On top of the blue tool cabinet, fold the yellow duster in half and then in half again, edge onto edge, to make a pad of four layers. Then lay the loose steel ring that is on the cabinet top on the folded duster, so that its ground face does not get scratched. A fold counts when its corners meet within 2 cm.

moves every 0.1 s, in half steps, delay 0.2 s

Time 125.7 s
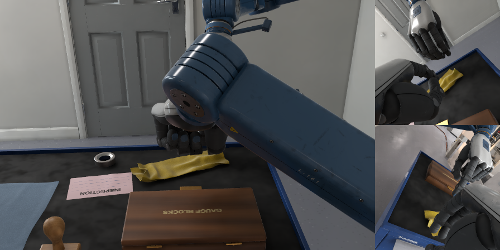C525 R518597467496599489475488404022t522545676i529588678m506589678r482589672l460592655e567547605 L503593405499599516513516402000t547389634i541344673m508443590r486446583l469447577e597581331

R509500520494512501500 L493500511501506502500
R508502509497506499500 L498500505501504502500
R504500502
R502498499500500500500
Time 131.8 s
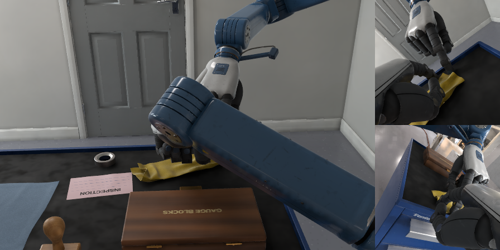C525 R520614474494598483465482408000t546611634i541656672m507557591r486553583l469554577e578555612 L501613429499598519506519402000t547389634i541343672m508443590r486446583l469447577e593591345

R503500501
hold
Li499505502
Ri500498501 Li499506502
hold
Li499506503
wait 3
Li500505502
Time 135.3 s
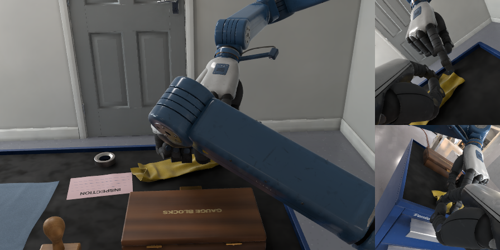C525 R520614474494598483465482408000t546611634i541656673m507557591r486553583l469554577e578555612 L501613429499598519506519402000t547389634i541344672m508443590r486446583l469447577e593591345

Ri499498500 Li499506502
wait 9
Ri500499501
hold
Li499505502
hold
hold
hold
Ri500498500
hold
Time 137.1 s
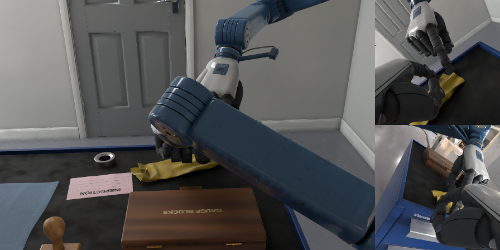C525 R520614474494598483465482408000t546611634i541656672m507557591r486553583l469554577e578555612 L501613429499598519506519402000t547389634i541344672m508443590r486446583l469447577e593591345

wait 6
Li500505502
hold
R502502499
R502506499
R503506501
R503506501
hold
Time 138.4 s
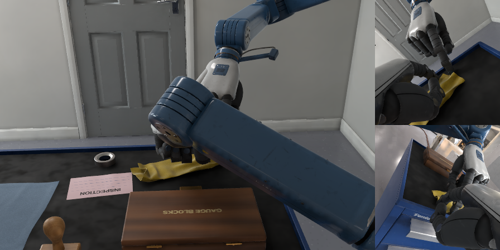C525 R520614474494598483466481408000t546611634i541656672m507557591r486553583l469554577e579555612 L501612429499598519506519402000t547389634i541344672m508443590r486446583l469447577e593591345

Ri499498502
Li499505502
hold
hold
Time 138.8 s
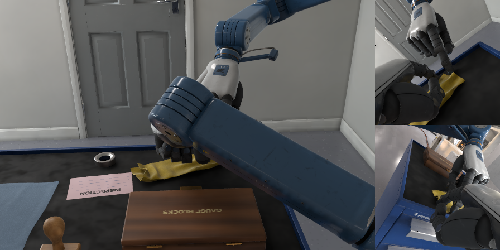C525 R520614474494598482466481408000t546611634i541658672m507557591r486553583l469554577e579555612 L501612429499598519506519402000t547389634i541344672m508443590r486446583l469447577e593591345

Ri500497501
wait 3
Ri500498500
hold
Ri500497501 Li500505502
Ri500496501
hold
Ri500495502
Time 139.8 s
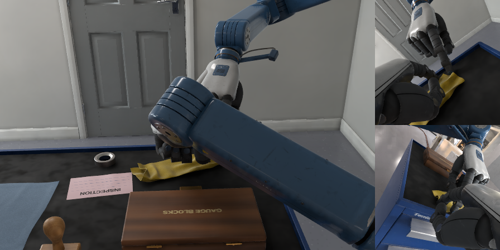C525 R520614474494598482466481408000t546611634i541658671m507557591r486553583l469554577e579555612 L501612429499598519506519402000t547389634i541344673m508443590r486446583l469447577e593591345

hold
hold
Ri500495502 Li499505501
hold
Ri499494502
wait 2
L504496495488500500500
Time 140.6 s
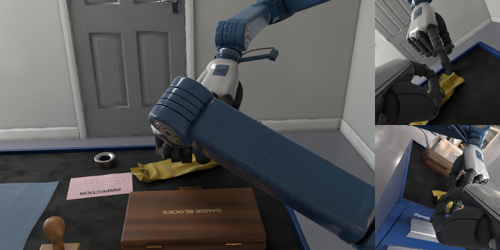C525 R520614474494598482465481408000t546611634i541657672m507557591r486553583l469554577e579555612 L501613429499598519506519402000t547389634i541344672m508443590r486446583l469447577e593591345

Ri500494502 L507488492479500500500
L507484492475500500500
L508484493475500500500i500505502
hold
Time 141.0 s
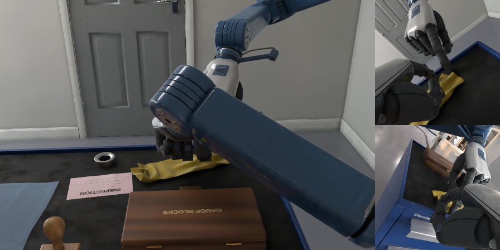C525 R520614474494598482465481408000t546611634i541657672m507557591r486553583l469554577e579555612 L501610427500600509506509401000t547389634i540344672m508443590r486446583l469447577e590588344

Ri499494503 L503498498i500505502
Ri499493503 Li500504502
Li500503502
hold
L502502499496500500500
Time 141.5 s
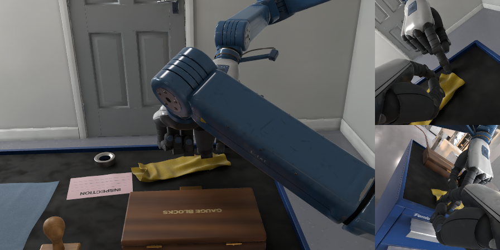C525 R520614474493598482466481408000t546611634i541656673m507557591r486553583l469554577e579555612 L502609427500600503506503400000t547389634i540346673m508443590r486446583l469447577e588586344

Li501502501
Li501501500
Ri500494502
L504504500i500501500
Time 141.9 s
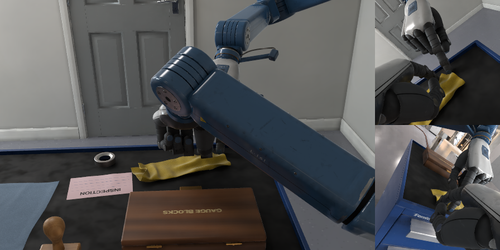C525 R520614474493598482466481408000t546611634i541656673m507557591r486553583l469554577e579555612 L502609427500600503506503400000t547389634i541345673m508443590r486446583l469447577e588586344

hold
Ri499494501
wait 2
Ri499494502
Ri499493502 L502500503
R503506501 L500492504
Ri500493503 L502488508
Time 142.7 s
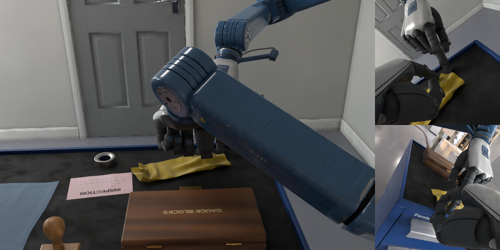C525 R520614474494598482465481408000t546611634i541655672m507557591r486553583l469554577e579555612 L502609426500600503507503400000t547389634i541344673m508443590r486446583l469447577e588586344

Ri500495502 L505486513
Ri500495502 L511488515i500499499
R503508501i500495502 L513494511i500498499
L512500505
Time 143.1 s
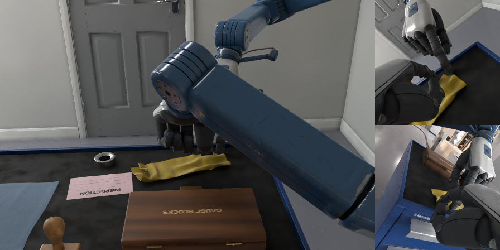C525 R520614474493598482466481408000t546611634i541655672m507557591r486553583l469554577e579556612 L502607429500600502506502400000t547389634i541346673m508443590r486446583l469447577e587585345

R503506501i500495502
hold
Ri499496502
hold
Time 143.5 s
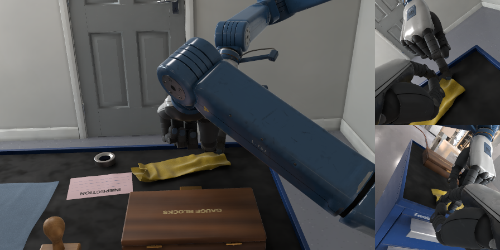C525 R520614474493598481465480408000t546611634i541655673m507557591r486553583l469554577e579556612 L504607430500600501506502400000t547389634i541344672m508443590r486446583l469447577e587586345

L502500496
L504502491
L503506489
Ri500496501 L503510494
L504510495
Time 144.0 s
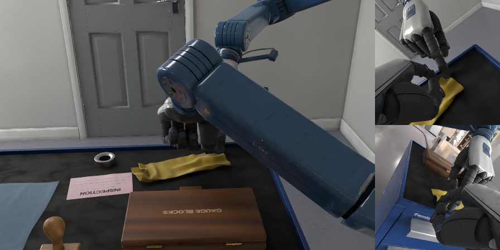C525 R520614474493598481466480408000t546611634i541655673m507557591r486553583l469554577e579556612 L504608428499600502506502400000t547389634i541344672m508443590r486446583l469447577e588586344

Ri500497501 L507504489
L509502483
L511502482i500503501
L509502483
